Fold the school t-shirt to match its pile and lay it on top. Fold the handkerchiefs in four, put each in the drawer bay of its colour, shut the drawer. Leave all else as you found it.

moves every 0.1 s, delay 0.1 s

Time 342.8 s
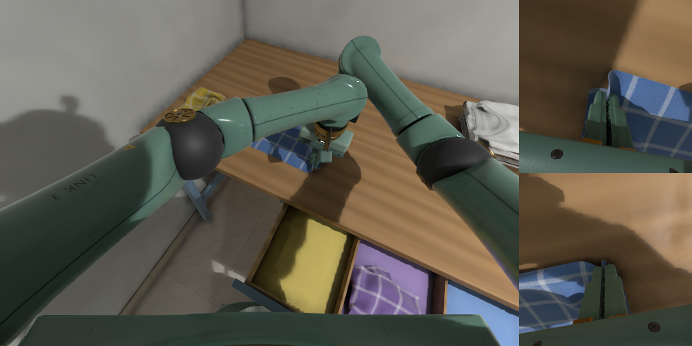C557 R550617359493599485589500454002e578569299 L538618336500600503412498547002e476554297 E500557

R486500500500497500500 L487500499500497500500e482499509 B504499487
R482500500500497500500 L484500499500496500500 B505499483
R481499501500497500500 L484499499500496500500 B505499481
R480499500500497500500 L483499498499497500500 B505499481
R482499499500497500500 L484499498500497500500 B505500483
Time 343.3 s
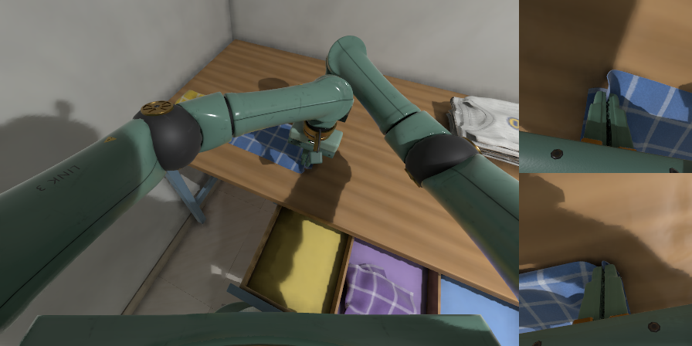C557 R542618359493599484591499459002e573569300 L531618335500600504409498542002e467554301 E500557

R485500499500497500500 L487500498500497500500 B504500486
R489499499 L491500499 B503500490
hold
hold
hold
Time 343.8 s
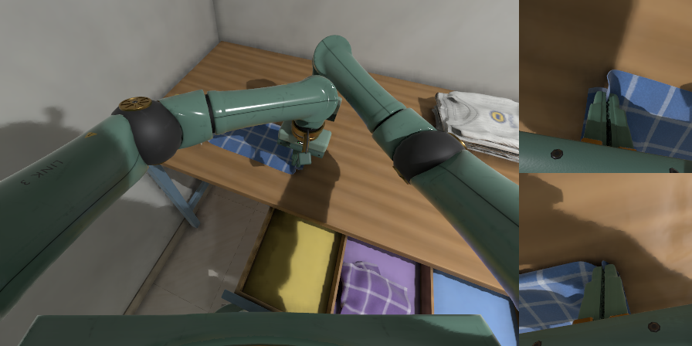C557 R536617359494599484593499462002e568568301 L525618335500600503408498538002e460555303 E500557

R500501499 L501501499
R501502500 L502502499500500501500
R502503499 L503503499
R502502499 L503502499499500501500
R501501499 L501501499
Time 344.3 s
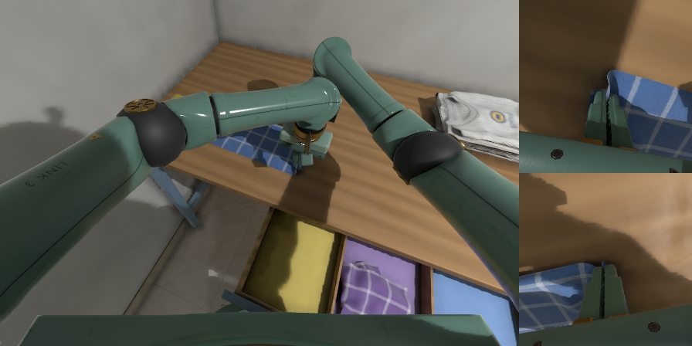C557 R536618359494599484593499462002e568568301 L526619335499600503408498538002e462555302 E500557

hold
hold
hold
L500500500500500500520
hold
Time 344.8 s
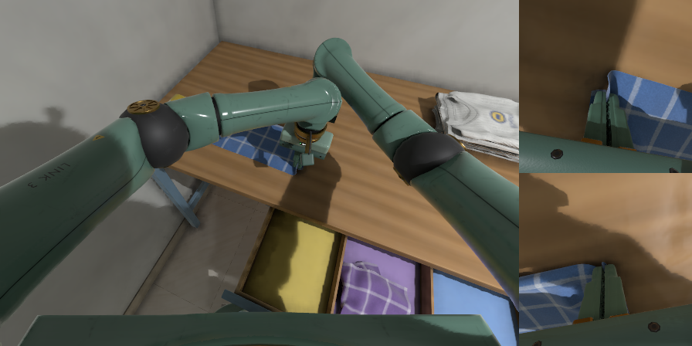C557 R536619359494599484593499462002e568568301 L526620335498600502408498538007e463555302 E500557

hold
L500499499
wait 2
L500501499
L501502499
L502503498
L502503498
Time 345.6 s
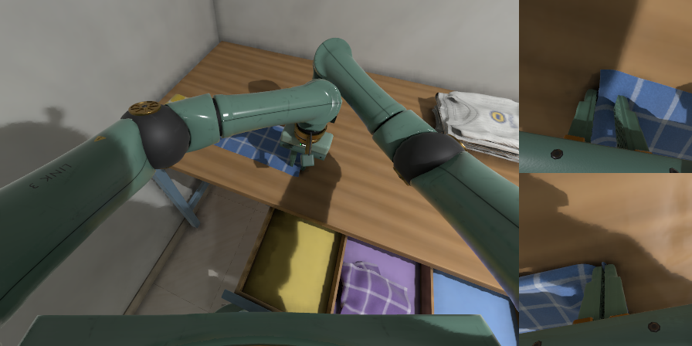C557 R536619359494599484593499462002e568568301 L527620335498600502408498538022e463555302 E500557

hold
hold
L500502499501500501497
hold
L500502499501500502497
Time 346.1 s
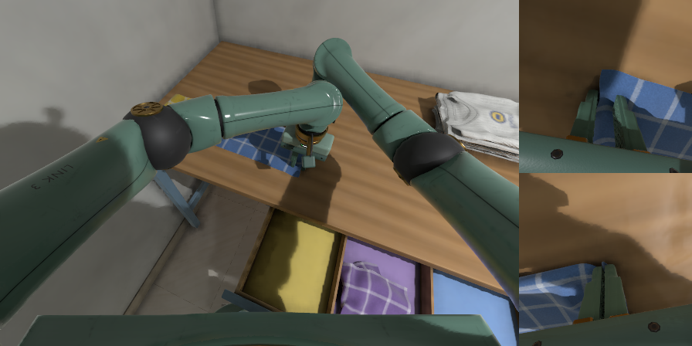C557 R536619359494599484593499462002e568568301 L527621334498600503408497538019e464556302 E500557

hold
L500502499500500501497
hold
hold
R500500500500499500524 L499499500500500500516
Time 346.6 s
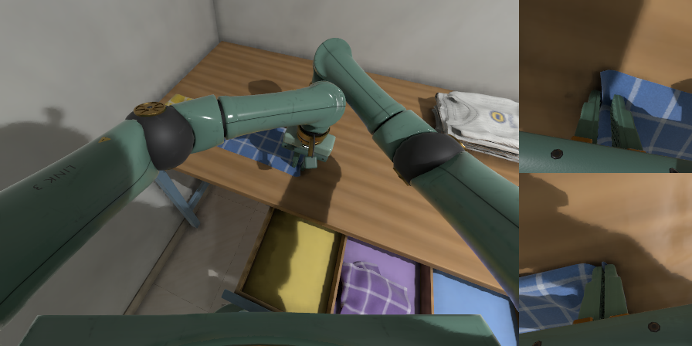C557 R536619359494599484593499462002e568568301 L527621334496600503408495538014e465555301 E500557

L499497500
L500497500
hold
R500499499
hold
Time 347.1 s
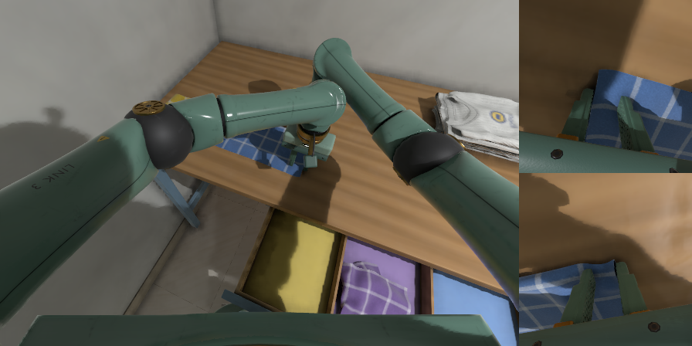C557 R536619359494599484593499463026e568568301 L527620334496600503408495538030e465555301 E500557

hold
L500499499
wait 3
R500483499501500500510 L499483500500500499506
R500467498 L499466499499500497500
R500459498501500499500 L499458498499500496500
R499462498501500499500 L499462498499500497500
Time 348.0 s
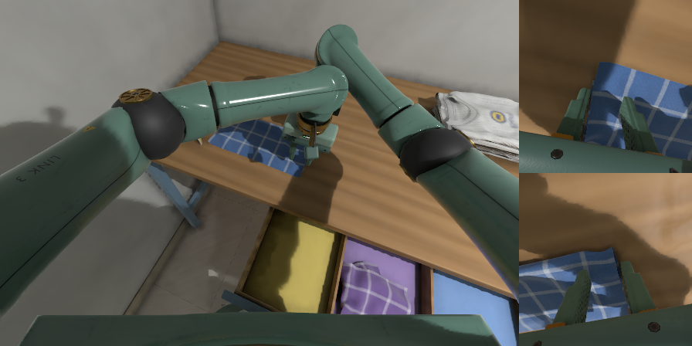C557 R537610359494599485593500463036e570567301 L527611334499600503408498538036e462552303 E500557

R499477499 L500476499
R500491499 L500491499
hold
R500499500
hold
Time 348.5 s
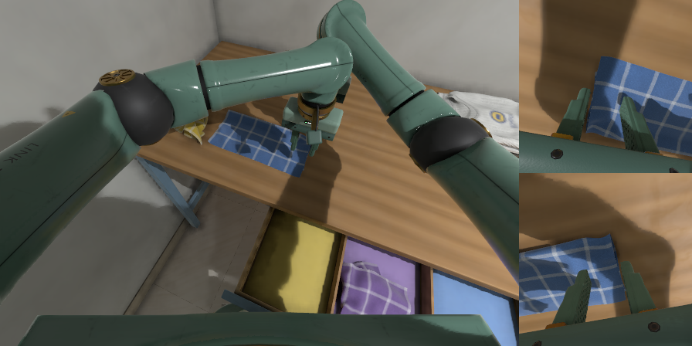C557 R536602358495599486593499463036e573562303 L527603334501600502408500538036e460546305 E500557

B502505500
B507515500
B511525500
B514532501
B516537501
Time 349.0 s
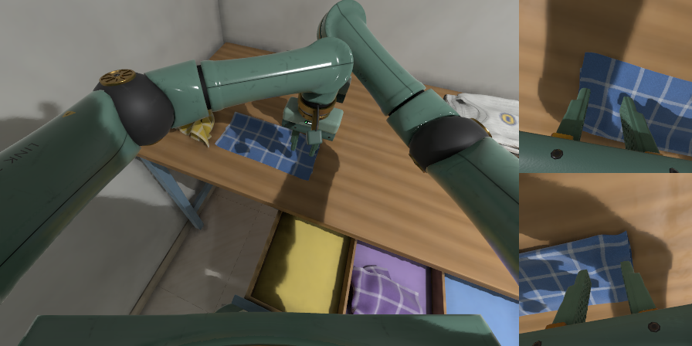C557 R536602358495599486593499463036e574562302 L527603334501600502408500538036e462546304 E500557

B518540501
B518540501
B516535501
B512528501
B508520500
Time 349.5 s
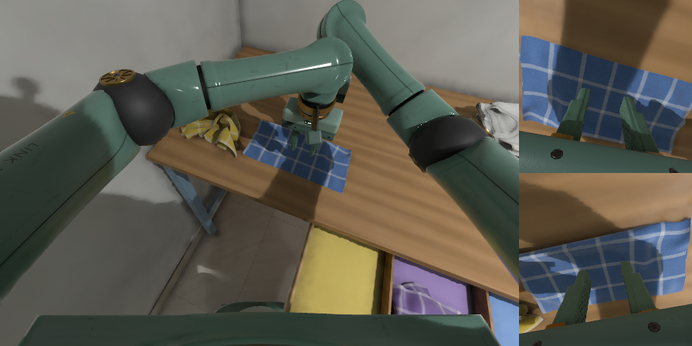C557 R537602358495599486593499463036e575562302 L527603334501600502408500538036e462546304 E500557

hold
hold
hold
hold
hold
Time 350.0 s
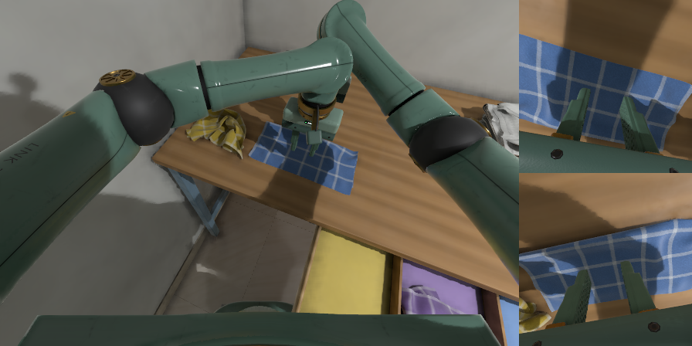C557 R536602358495599486593499463036e572562303 L527603334501600502408500538036e460546305 E500557

hold
hold
R502508499 L501502499
R503518499 L501505499
R503524498501500500500 L501508499
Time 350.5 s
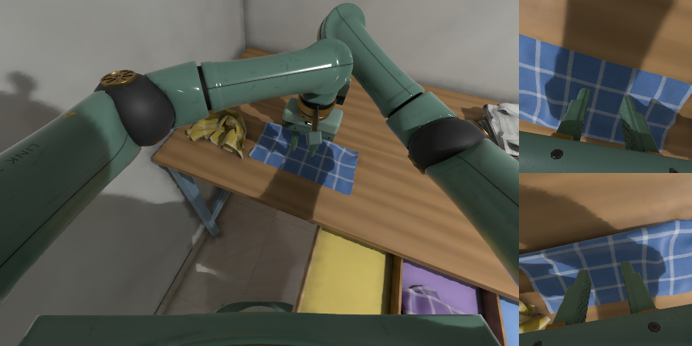C557 R537605358495599486593499463036e573563303 L527603334501600502408500538036e460546305 E500557

R503525498502501500500 L500509498
R502523498 L500510498
R501520499 L500510499
R500517499 L501510499
R500513499 L501509498
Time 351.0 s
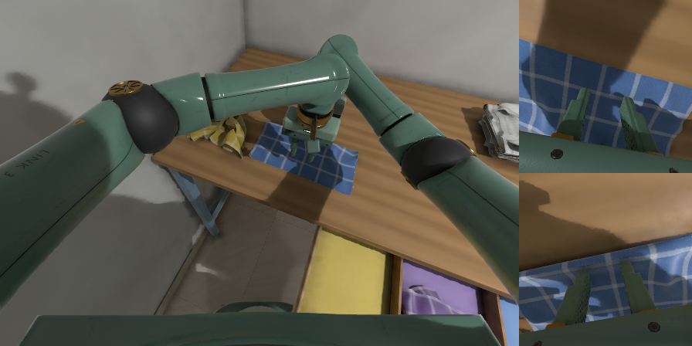C557 R538617358495599487592500462036e572570300 L527609333501600502408500538036e461549304 E500557

R500507499 L500508498499500500500
R500503500 L500506498
R500501500 L500503498
hold
hold
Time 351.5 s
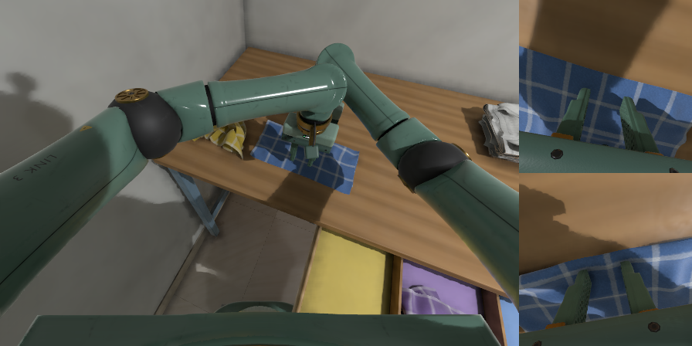C557 R538620358495599487593500462036e572572299 L528612333501600501408500538036e461552303 E500557

L500500500
R500500499500500500497
hold
R500501500500500500497
hold
R500501499500500500497
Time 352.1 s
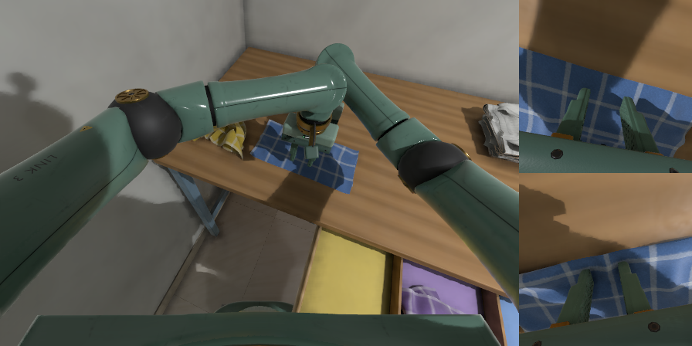C557 R538620358495599487592500462030e572572299 L528612333501600501408500538036e461552304 E500557

hold
R500501499500500500497
hold
R500501500500500500497
hold
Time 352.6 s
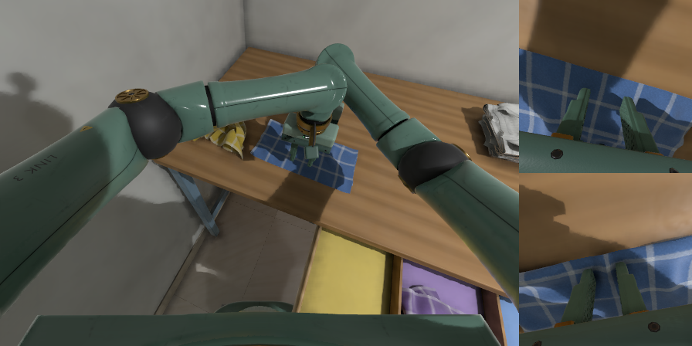C557 R538620358495599487593500462022e572572299 L528612333501600501408500538036e461552303 E500557

R500501499500500500497
hold
R500501499500500500497
hold
R500501499500500500491
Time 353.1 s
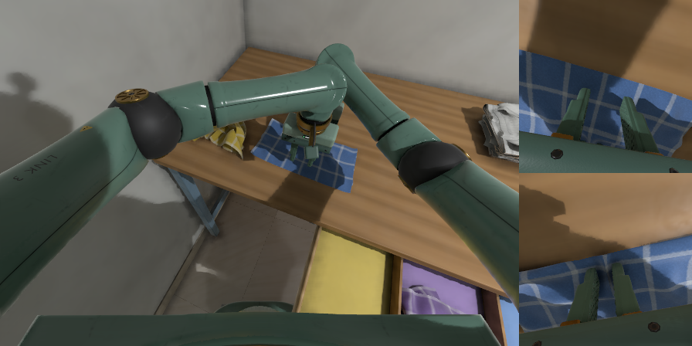C557 R538620358495599488593500462017e572572299 L528612333501600501408500538036e461552303 E500557

R500501499500500500491
R500500500500500500495
hold
hold
hold
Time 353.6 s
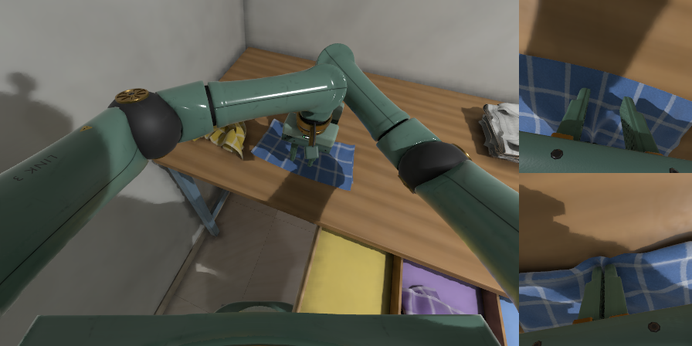C557 R538620358495599488593500462002e572572299 L528612333501600501408500538036e461552303 E500557

hold
R500496501
R501492502
R501488503
R502487503
R501487503
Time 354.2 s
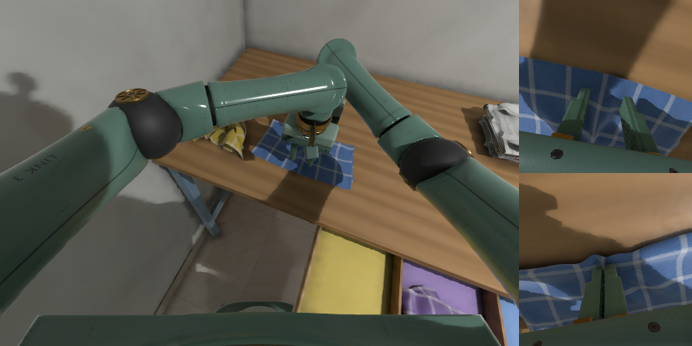C557 R538617359495599488592500462002e572570300 L528612333501600501408500538036e461552303 E500557

R501488503
R500493502
hold
R500499500
hold
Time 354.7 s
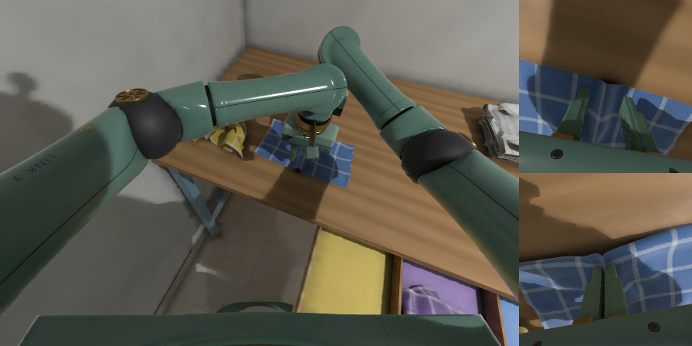C557 R539613360495599488593500462002e571567301 L528612333501600501408500538036e461552303 E500557

hold
L500500500
R500500499 L502502505
R501501499 L503505509
R501502499 L503509509
R500502499 L502512507
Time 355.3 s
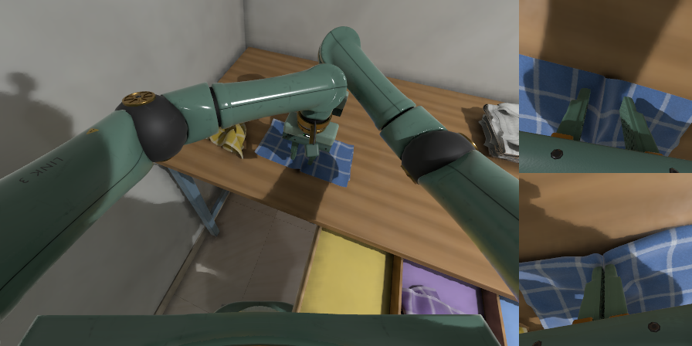C557 R539613360495599488593500462002e571568301 L528614335501600501408500538036e463552303 E500557

R500502500 L502514503
L501514501
R500501500 L500511499
L500506499
L500503499
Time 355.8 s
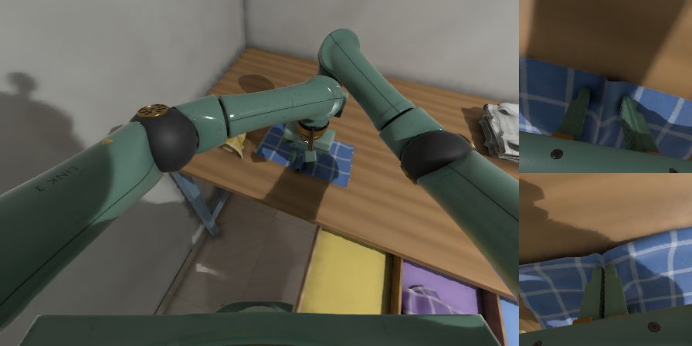C557 R539614360495599488593500462002e571568301 L529621337501600501408500538036e466556301 E500557

R500500499
hold
hold
hold
L500501500500500500497
hold
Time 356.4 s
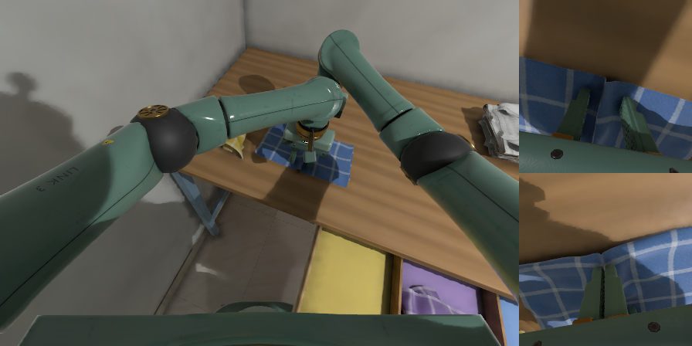C557 R539615360495599488593500462002e571568301 L529621337501600501408500538035e466556301 E500557

L500501499500500500497
hold
L499501499500500500497
hold
L500501500500500500497
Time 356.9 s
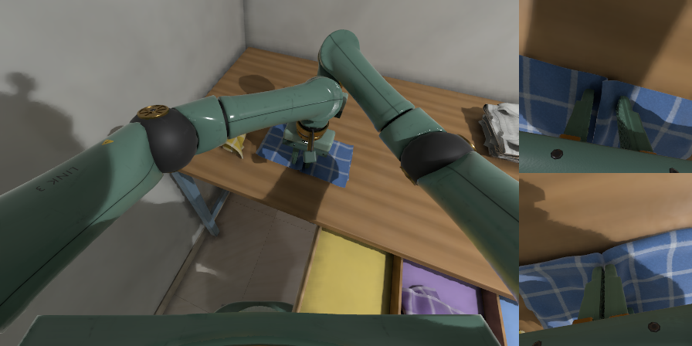C557 R539615360495599488593500462002e571568301 L529621337501600501408500539027e466556301 E500557

hold
L500501499500500500497
hold
L499501500500500500497
hold
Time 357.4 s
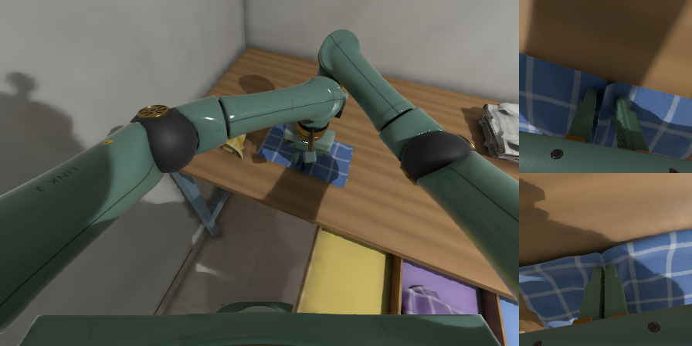C557 R539615360495599488593500462002e571568301 L529621337501600501408500539019e466556301 E500557

L500501499500500500497
hold
L500501499500500500497
hold
L500501500500500500497
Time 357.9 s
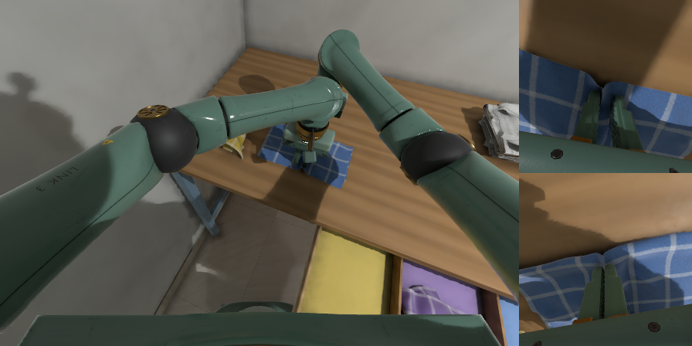C557 R539615360495599488593500462002e571568301 L529621337501600501408500539014e466556301 E500557

hold
L499501500500500500497
hold
L500501499500500500497
hold
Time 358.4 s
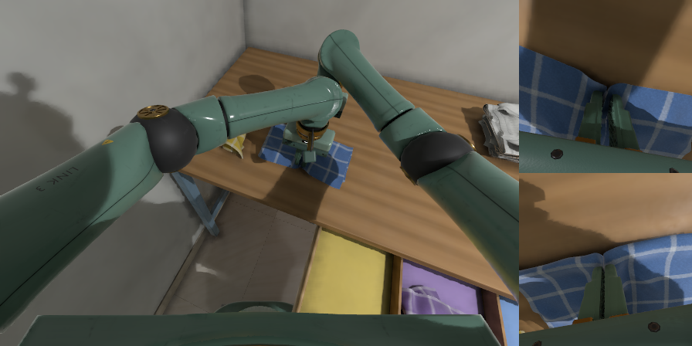C557 R539615360495599488593500462002e571568301 L529621337501600501408500539004e466556301 E500557

L500501499500500500497
hold
hold
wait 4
R500495499 L500495498501499499500
R499490498 L499489497
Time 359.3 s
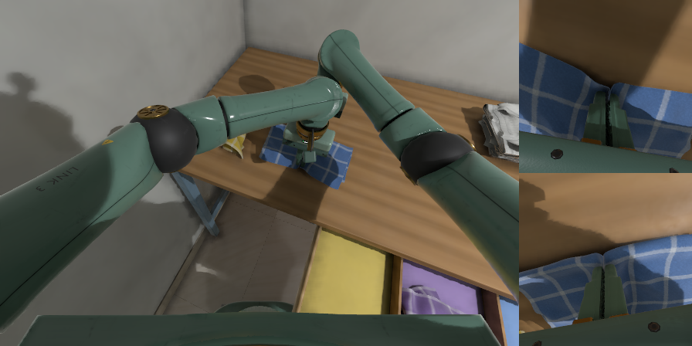C557 R539614360495599488593500462002e571568301 L529620337501600502408500539003e466556301 E500557

R499485498501500499500 L499483497502500499500
R499484497 L499480497502500499500
R498484497501500500500 L499479497503500499500
R498485497501500500500 L499481498
R499486497 L499482498502500499500
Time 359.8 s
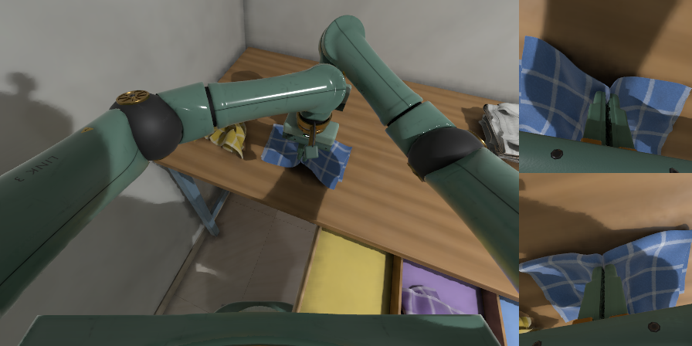C557 R538607359496599490592500462002e574566301 L529611335503600506408500538003e461552303 E500557

R500489498501500499500 L499485498
R500493499 L499491498501500500500
hold
hold
R500500499 L500499500
hold
